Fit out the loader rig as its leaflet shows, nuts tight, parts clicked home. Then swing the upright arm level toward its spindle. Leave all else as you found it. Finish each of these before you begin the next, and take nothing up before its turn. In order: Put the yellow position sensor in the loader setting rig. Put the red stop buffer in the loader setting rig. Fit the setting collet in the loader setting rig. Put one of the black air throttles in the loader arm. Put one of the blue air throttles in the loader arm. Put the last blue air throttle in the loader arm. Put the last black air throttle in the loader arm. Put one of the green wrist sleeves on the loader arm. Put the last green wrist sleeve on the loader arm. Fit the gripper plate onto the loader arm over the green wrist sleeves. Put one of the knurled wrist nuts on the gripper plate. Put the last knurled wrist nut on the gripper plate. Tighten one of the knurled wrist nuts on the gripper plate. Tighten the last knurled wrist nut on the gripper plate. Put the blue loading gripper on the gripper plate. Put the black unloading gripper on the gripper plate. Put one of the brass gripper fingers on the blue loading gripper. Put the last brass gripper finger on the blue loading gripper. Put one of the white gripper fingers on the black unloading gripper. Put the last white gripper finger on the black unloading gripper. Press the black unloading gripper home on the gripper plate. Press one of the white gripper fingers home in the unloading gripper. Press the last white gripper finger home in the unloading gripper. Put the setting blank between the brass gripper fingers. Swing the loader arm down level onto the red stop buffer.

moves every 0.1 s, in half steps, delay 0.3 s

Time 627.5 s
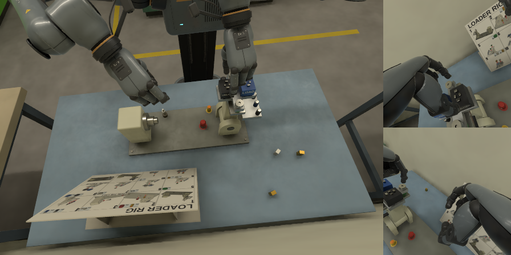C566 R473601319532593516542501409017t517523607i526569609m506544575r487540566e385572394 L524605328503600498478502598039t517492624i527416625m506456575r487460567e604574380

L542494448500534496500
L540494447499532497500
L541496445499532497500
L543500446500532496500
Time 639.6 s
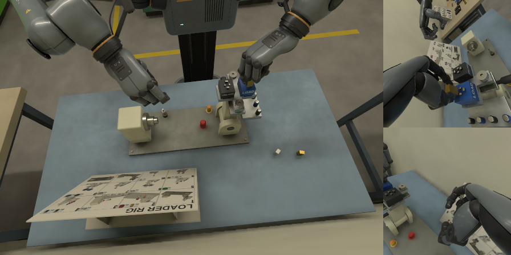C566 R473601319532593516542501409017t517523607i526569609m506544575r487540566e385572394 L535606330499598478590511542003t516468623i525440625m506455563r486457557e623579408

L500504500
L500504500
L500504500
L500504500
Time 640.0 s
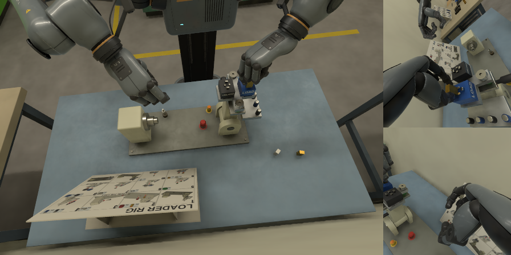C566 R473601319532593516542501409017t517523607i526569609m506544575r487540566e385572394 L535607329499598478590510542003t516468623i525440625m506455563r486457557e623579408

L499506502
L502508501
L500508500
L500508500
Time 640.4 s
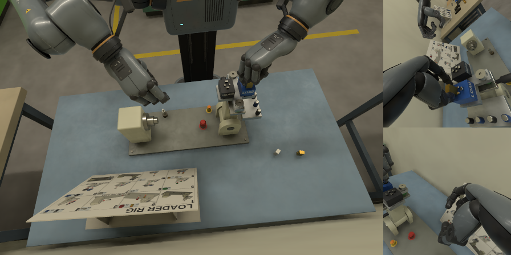C566 R473601319532593516542501409017t517523607i526569609m506544575r487540566e385572394 L535607329499598478590511542003t516468623i525440624m506455563r486457557e623580408

L500510500
L501500498500500500500
L500500500
hold
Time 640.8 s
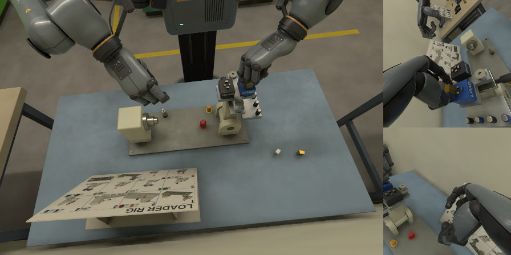C566 R473601319532594516542501409017t517523607i526569609m506544575r487540566e385572394 L535608330499597478590511542003t516467623i525440624m506455563r486457557e624580408

hold
hold
hold
L500500500
L500498500
L500496500
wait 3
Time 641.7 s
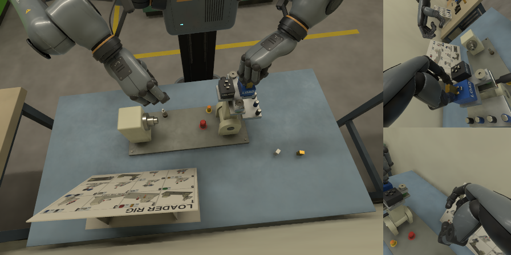C566 R473601319532593516542501409017t517523607i526569609m506544575r487540566e385572394 L535607330499598478590511542003t516468623i525440624m506455563r486457557e624580408

hold
Lt502492498i499508497
Lt499500500i500501500
Lt500501500i500499500
Lt500501500i500499500
Lt500502500i500498500
Lt500502500i500498500
Lt501508500i501492500m500501504r500501504
Lt501507500m500500506r500501505
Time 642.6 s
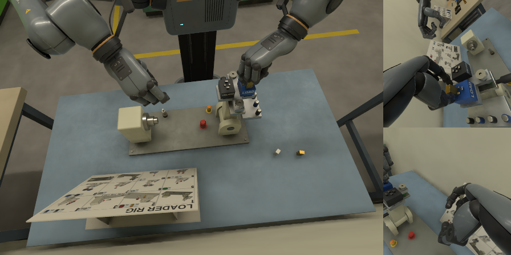C566 R473601319532593516542501409017t517523607i526569609m506544575r487540566e385572394 L535607330499597478590511542007t516470623i525438625m506455563r486457557e624579408

Lm500499507r500501505
Lm500500506r500501505
Lm500500505r500501504
Lm500501504r500501504
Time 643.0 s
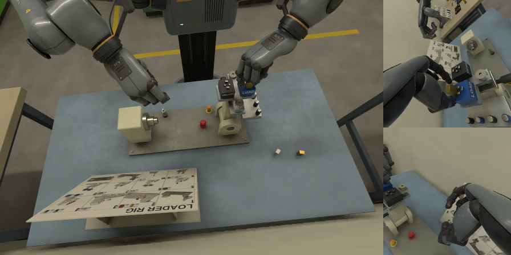C566 R473601319532593516542501409017t517523607i526569609m506544575r487540566e385572394 L536607330499597478590511542018t517477623i526430625m506455569r487458561e624579408

hold
hold
L500496500
L500490500
L500482500
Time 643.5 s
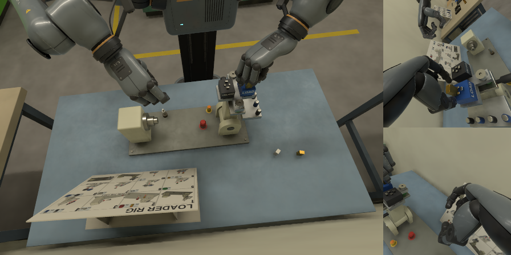C566 R473601319532593516542501409017t517523607i526569609m506544575r487540566e385572394 L536607330499597478590511542018t517478623i526430625m506456574r487460566e624579408

L503478499
L517480491503504499500
L534484481504506498500
L556496468507508495500
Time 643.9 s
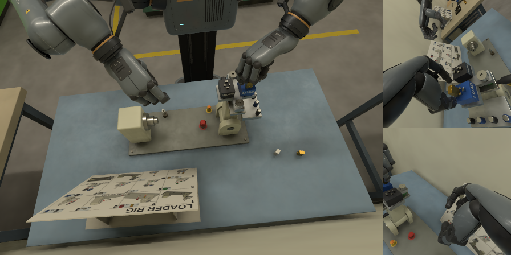C566 R473601319532593516542501409017t517523607i526569609m506544575r487540566e385572394 L536604329499597478590511542018t517478623i526430625m506456575r487460567e623579408

L572506459510512494500
L581512452510514494500
L581514452508512493500
L579520455508512493500
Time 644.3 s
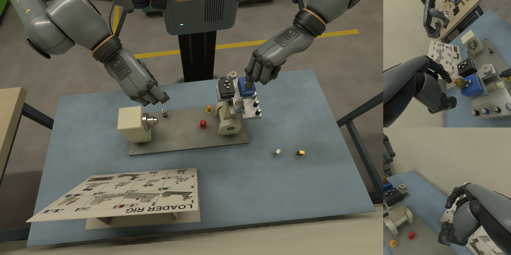C566 R473601319532593516542501409017t517523607i526569609m506544575r487540566e385572394 L545602324500598482592507537018t517478623i526430625m506456575r487460567e623580406

L574530460510512494500e490512473
L566548466508512498500
L555564472504514500500
L552576477504514500500
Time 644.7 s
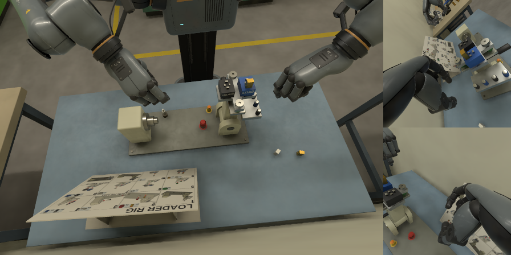C566 R473601319532594516542501409017t517523607i526569609m506544575r487540566e385572394 L562606315502599489596501528018t517478623i526430625m506456575r487460567e621584400

L553578480506512501500
L553578480506512501500
L550578481505512503500e490528478
L549580480505512503500
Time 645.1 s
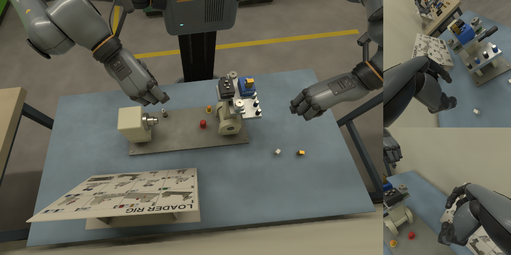C566 R473601319532594516542501409017t517523607i526569609m506544575r487540566e385572394 L575621309501600493598501518018t517478623i526430625m506456575r487460567e620590396

L549580480505512503500
L546580480504512500500
L540578479504508500500
L533576480503504499500
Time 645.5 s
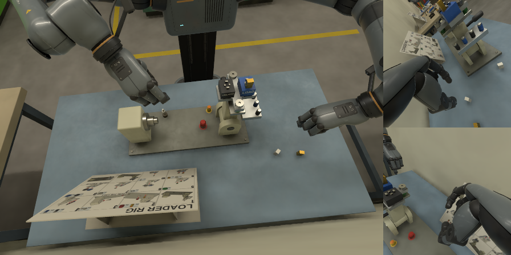C566 R473601319532593516542501409017t517523607i526569609m506544575r487540566e385573394 L586638305497600498600503509018t517478623i526430625m506456575r487460567e617597390

L525572480500502500500e471522470
L519564483
L514558487
L509550492
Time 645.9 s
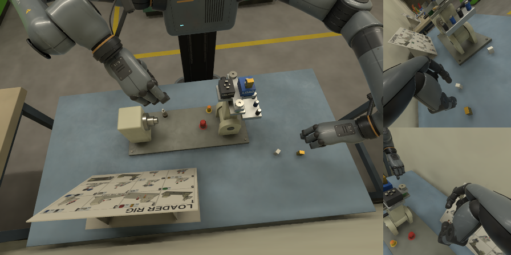C566 R473601319532594516542501409017t517523607i526569609m506544575r487540566e385572394 L594655300496600501600504504018t517478623i526430625m506456575r487460567e611604383

L506538494
L502532497
L501528498
L501520498
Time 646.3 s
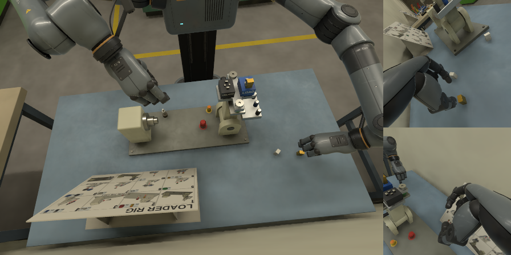C566 R473601319532594516542501409017t517523607i526569609m506544575r487540566e384571395 L596667298496600501600504503018t517478623i526430625m506456575r487460567e606608379

L501512498
hold
hold
hold
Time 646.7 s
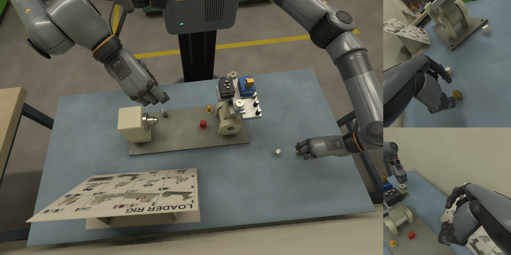C566 R473601319532594516542501409017t517523607i526569609m506544575r487540566e385571395 L597673297496600501600504503018t517478623i526430625m506456575r487460567e604610378

L502504501500494500500
L502508501500488500500
L504512500500482500500
L503514499498478499500
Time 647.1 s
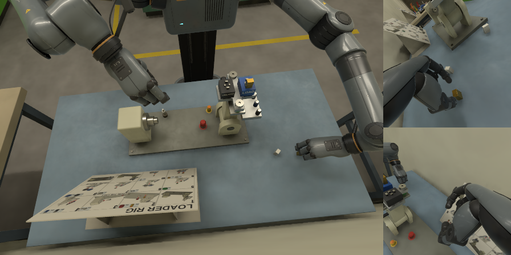C566 R473601319532593516542501409017t517523607i526569609m506544575r487540566e385571395 L597673297496600500600504505018t517478623i526430625m506456575r487460567e604611378

L503514499498484499500
L500516500
L500516500
L500516500
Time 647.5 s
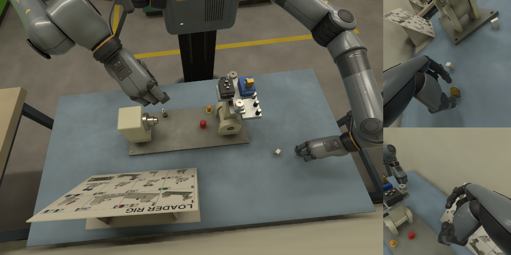C566 R474601319532593516543501409017t517523607i526569609m506544575r487540566e385571394 L598676297497600500598503518018t517478623i526430625m506456575r487460567e608612382

L500512500
L500508500
L500504500
hold
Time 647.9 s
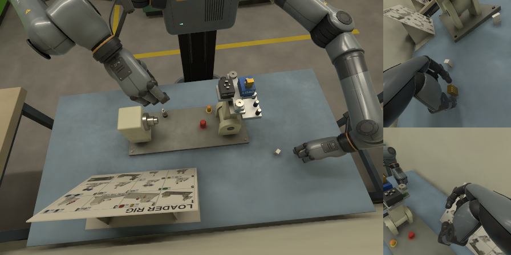C566 R473601319532593516542501409017t517523607i526569609m506544575r487540566e385571394 L598680297497600499598503518018t517478623i526430625m506456575r487460567e607614382

hold
Lt500498500i500503500
Lt500496500i499505500
Lt500496500
Lt500496500i499505500
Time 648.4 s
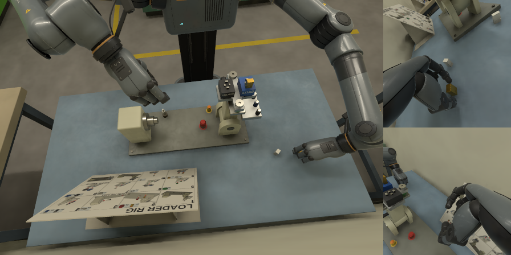C566 R473601319532593516542501409017t517523607i526569609m506544575r487540566e385571395 L598680297497600499598503518018t517477623i526430625m506456575r487460567e607614382

Lt500497500i499505500
Lt500497500i499505500
Lt500497500i499505500
Lt500497500i499506500
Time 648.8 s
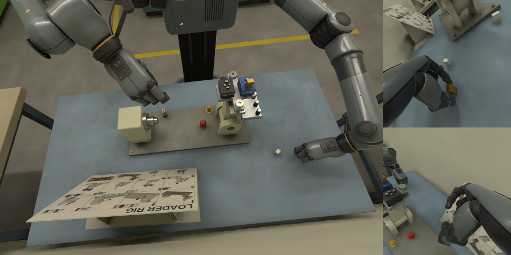C566 R473601319532593516542501409017t517523607i526569609m506544575r487540566e385571395 L598680297497600499598503518010t517473623i525436625m506456575r487460567e607614382

Lt500499500i500501499
Lt501495499i500506498r500500499
Lt501489497i499511495m500500497r500500497
Lt502485495i499516494
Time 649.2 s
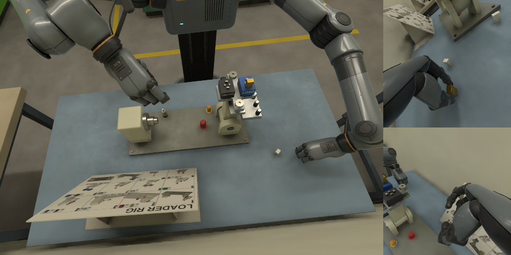C566 R473601319532593516542501409017t517523607i526569609m506544575r487540566e385571395 L598680297497600499598503518006t517471624i525440626m506456575r487460567e607614382

Lm500500497r500500497
Lt503486496m500500497r500500497
Lm500500497r500500497
Lm500500497r500500497
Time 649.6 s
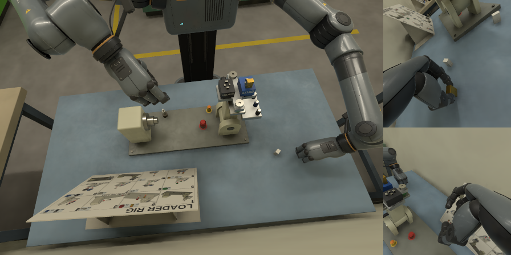C566 R473601319532593516542501409017t517523607i526569609m506544575r487540566e385571395 L598680297497600499598503518004t516469623i525442624m506456572r487460564e607614382

hold
Lm500500497r500499497
hold
hold
L500496500t504485496m500500497r500499498
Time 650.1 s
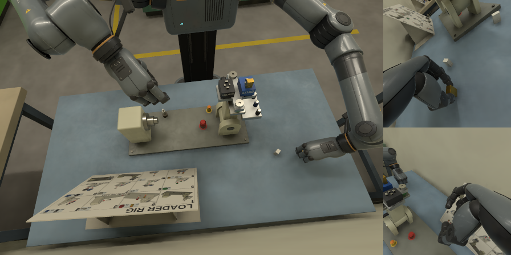C566 R473601319532593516542501409017t517523607i526569609m506544575r487540566e385571394 L598680297497600499598503518004t515470623i524442624m506456568r487459560e607614382

L500490500
L499482502
L498474503e514482508
L494460506500498500500
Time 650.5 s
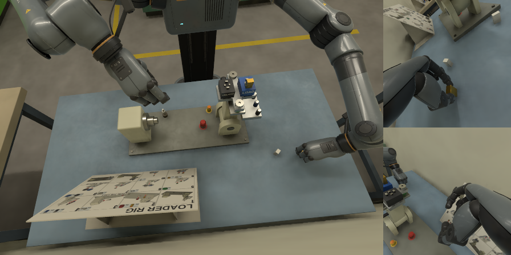C566 R473601319532593516542501409017t517523607i526569609m506544575r487540566e385571395 L598680297497600499598503518004t516469623i525442625m506456564r487458557e607613382

L490446510500496500500
L481432517499494502500
L474424524499494502500
L470416529500492500500
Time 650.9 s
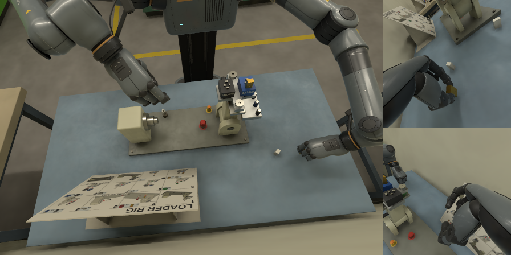C566 R473601319532593516542501409017t517523607i526569609m506544575r487540566e385572394 L597674297497600499598503519004t516469623i525442625m506456563r486458556e610611384

L466416531502492501500e530454540
L461416531501492503500
L459416532501492503500
L455418534499492502500
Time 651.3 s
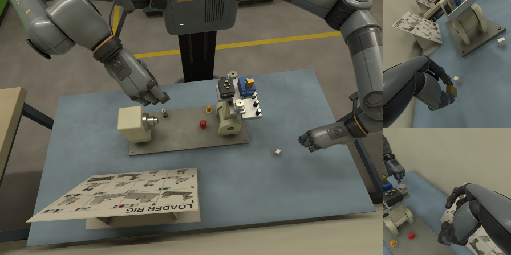C566 R473601319532593516543501409017t517523607i526569609m506544575r487540566e385572394 L591656303497600499597503525004t516469623i525442625m506456563r486458556e620601395

L454420536499492502500
L454420536501490503500
L454422536502490501500
L454424536502492501500
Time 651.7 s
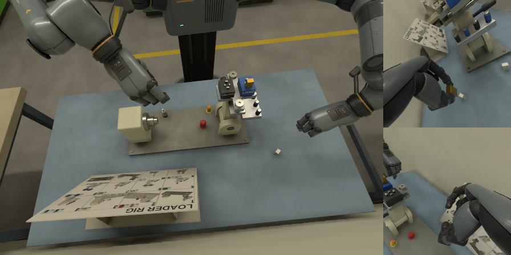C566 R473601319532593516543501409017t517523607i526569609m506544575r487540566e385572394 L582638310497600498595504531004t516469623i525442625m506456563r486458556e624593403

L454420536499492502500e503462523
L454424536499492502500
L452424535499492502500
L449428535502492501500
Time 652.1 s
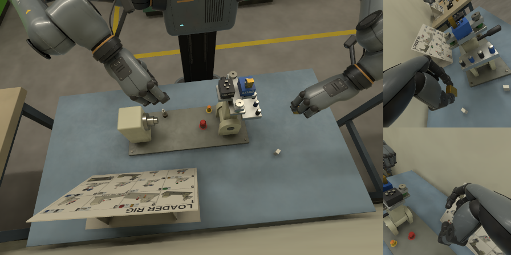C566 R473601319532593516543501409017t517523607i526569609m506544575r487540566e385572394 L573623317496600498593504537004t516469623i525442625m506456563r486458556e625587408

L448434534502494501500
L443450531500496500500
L436462527499496502500
L432474525
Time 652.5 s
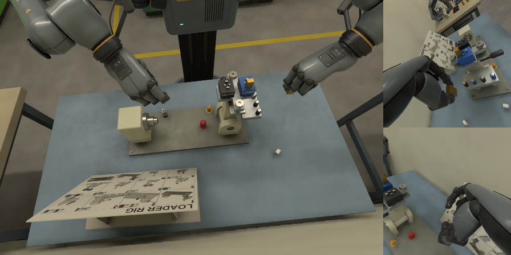C566 R473601319532593516543501409017t517523607i526569609m506544575r487540566e385572394 L561605326496600497590505543004t516469623i525442625m506456563r486458556e625580412

L430482524
L436488523e490492478
L443496518
L459506511
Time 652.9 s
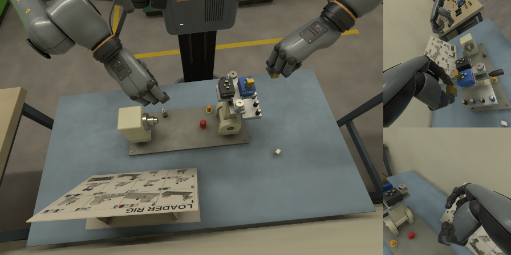C566 R473601319532594516542501409017t517523607i526569609m506544575r487540566e385572394 L547598332496600497589505545004t516469623i525442625m506456563r486458556e623578408

L475514504
L486520501
L493520500
L496518500
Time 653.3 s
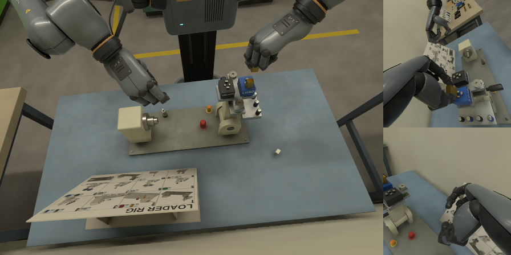C566 R473601319532593516542501409017t517523607i526569609m506544575r487540566e385572394 L536598335496600497589505545004t516469623i525442625m506456563r486458556e622578405

L498516499
L500512500
L502506501
L502502501
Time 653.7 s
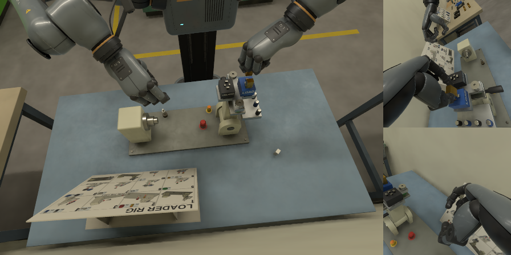C566 R473601319532594516542501409017t517523607i526569609m506544575r487540566e385572394 L534601335495600497589506545004t516469623i525442625m506456563r486458556e622579404

hold
hold
L500500500
L500502500
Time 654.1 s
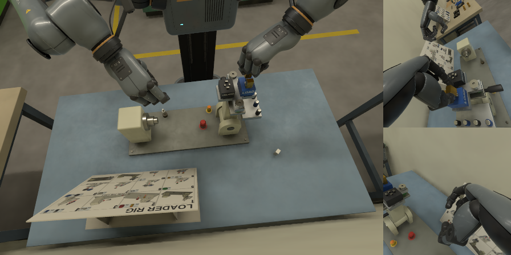C566 R473601319532593516542501409017t517523607i526569609m506544575r487540566e385572394 L535603335495600497589506545004t516469623i525442625m506456563r486458556e622579405

L500504500501500498500
L500504500t505485496m500499500r500499500
L500504500
L500506500
L500506500
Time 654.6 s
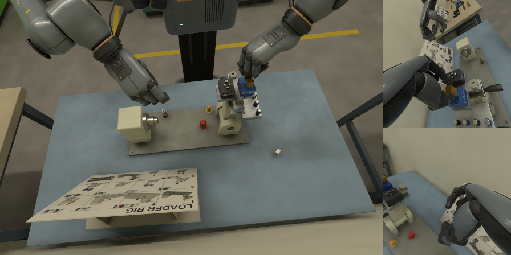C566 R473601319532593516542501409017t517523607i526569609m506544575r487540566e385572394 L535604335496600497589505545004t516469623i525442625m506456563r486457556e622580405

L500506500
L500504500499498497500
L500504500
L499504502500500500500
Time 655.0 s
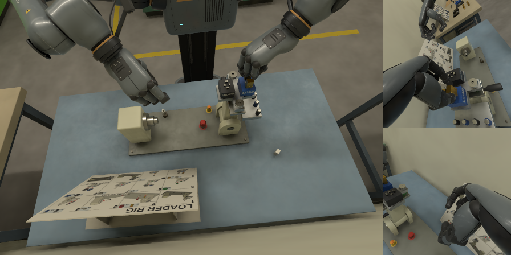C566 R473601319532593516542501409017t517523607i526569609m506544575r487540566e385572394 L535605335496600497589505545005t517469623i525442625m506455563r486457556e622580405

L500504500
L500504500
L500504500
L500504500
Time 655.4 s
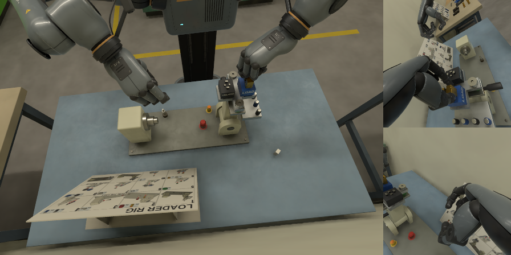C566 R473601319532593516542501409017t517523607i526569609m506544575r487540566e385572394 L535606335497600497589504545005t517469623i525442625m506455563r486457556e622580405

L500504500
L500504500
L500506500
L500508500
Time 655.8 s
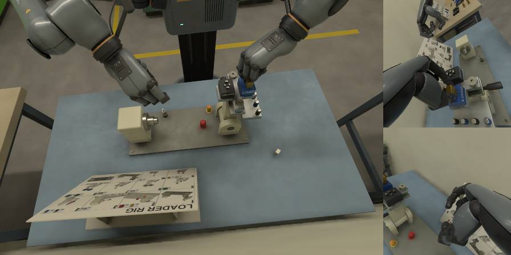C566 R473601319532593516542501409017t517523607i526569609m506544575r487540566e385572394 L535607334497600497589504545005t517469623i525442625m506455563r486457556e622580405

L500508500
L499508502
L499510502
L500500500
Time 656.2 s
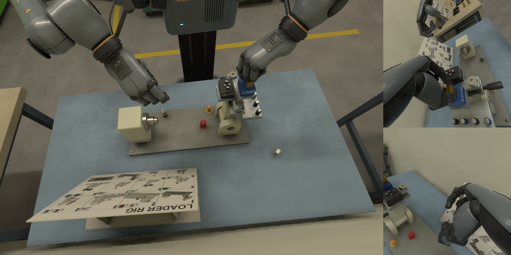C566 R473601319532594516543501409017t517523607i526569609m506544575r487540566e385572394 L535608334497600497589504546004t517469623i525442625m506455563r486457556e623581405

hold
hold
hold
hold
hold
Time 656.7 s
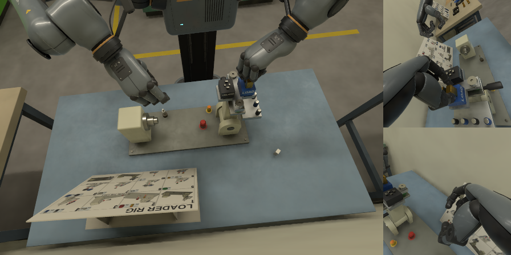C566 R473601319532593516542501409017t517523607i526569609m506544575r487540566e385572394 L535607334497600497589504546004t517469623i525441625m506455563r486457556e622581405

L499500502t503485495
L499498502
L500496500
L500494500
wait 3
L499500502
hold
hold
L500498500
Lt501491498i499509497
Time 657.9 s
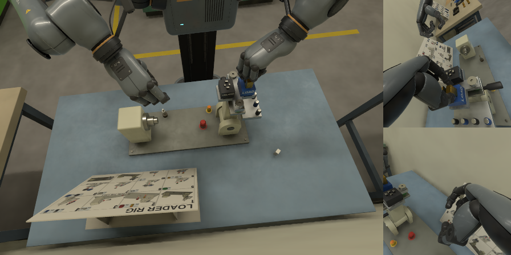C566 R473601319532593516542501409017t517523607i526569609m506544575r487540566e385572394 L535607334497600497589504546004t517469623i525441625m506455563r486457556e622581405

Lt500498500i500502500
Lt500501500i500499500
Lt500501500i500499500
Lt500502499i500498499
Lt500502500i500498500
Lt501507500i501491500m500501503r500501503
Li501491500m500500506r500502506
Lm500500506r500503507
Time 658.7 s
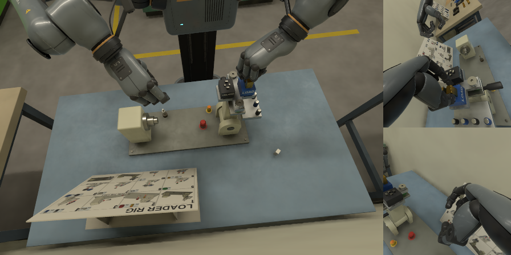C566 R473601319532593516542501409017t517523607i526569609m506544575r487540566e385572394 L535607334497600497589504546008t516472623i525439625m506455563r486457556e622581405

Lt500501500m500500506r500502506
Lm500500505r500501504
Lm500500504r500500503
Lm500500503
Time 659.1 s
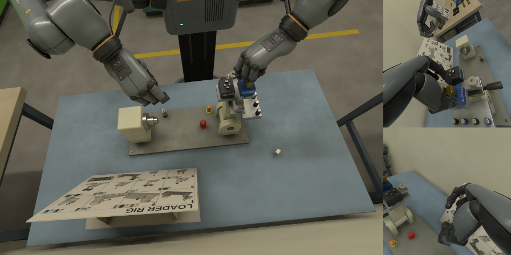C566 R473601319532593516542501409017t517523607i526569609m506544575r487540566e385572394 L535607334497600497589504546019t517478623i526430625m506456569r487460563e622581405

hold
hold
L499494502
L501488503
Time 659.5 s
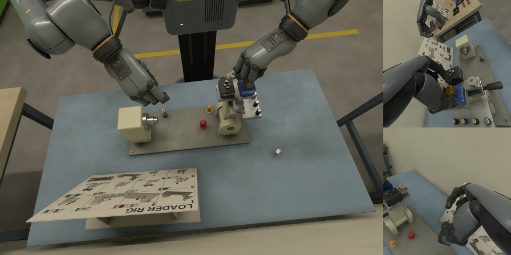C566 R473601319532593516542501409017t517523607i526569609m506544575r487540566e385572394 L535607334497600497589504545019t517478623i526430625m506456575r487460567e622581405

L502480501
L503476499
L512478491500496500500
L525482480501492498500
L547488463501486498500
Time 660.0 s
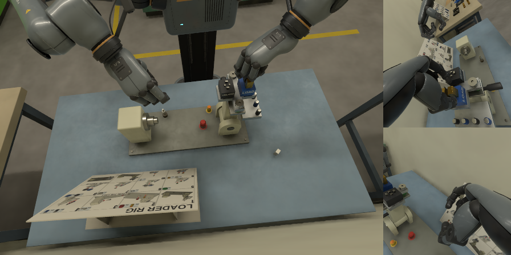C566 R473601319532593516542501409017t517523607i526569609m506544575r487540566e385572394 L535605335497600497589504546019t517478623i526430625m506456575r487460567e622580405

L564496449502482497500
L572502443504478498500
L575506442504478498500
L572512443502476497500
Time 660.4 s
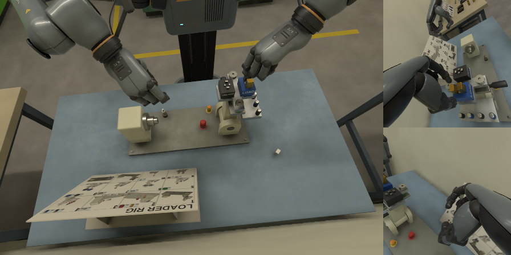C566 R473601319532593516542501409017t517523607i526569609m506544575r487540566e385572394 L542601329498600498585503552019t517478623i526430625m506456575r487460567e622580405

L566522446500474496500
L558542452499474497500
L548562461498472499500e506508513
L539576465497470501500
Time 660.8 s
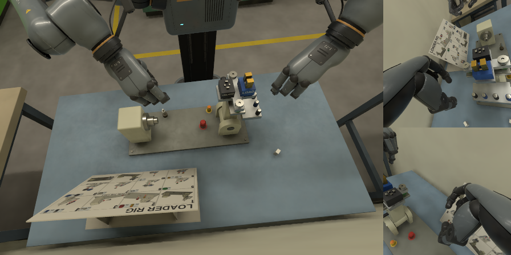C566 R473601319532594516542501409017t517523607i526569609m506544575r487540566e385572394 L559603316500600500575500567019t517478623i526430625m506456575r487460567e622581404

L535584467496470502500
L532586468496470502500
L530588469497470501500
L526586471497474501500
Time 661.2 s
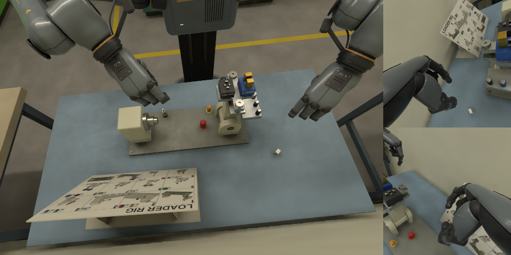C566 R473601319532593516542501409017t517523607i526569609m506544575r487540566e385572394 L569617307500600500559500581019t517478623i526430625m506456575r487460567e624584406

L521586475497478501500
L513584485497486501500
L505582496497492501500e501522498
L500580500
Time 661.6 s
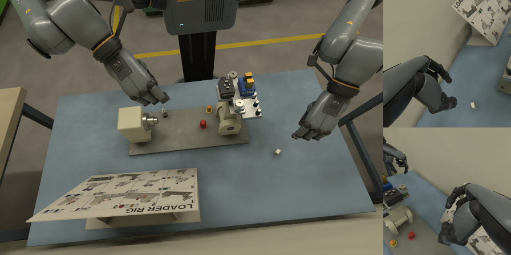C566 R473601319532593516542501409017t517523607i526569609m506544575r487540566e385572394 L576635301499600498541502591019t517478623i526430625m506456575r487460567e624590405

L499576502
L499574502
L500566500
L497554501
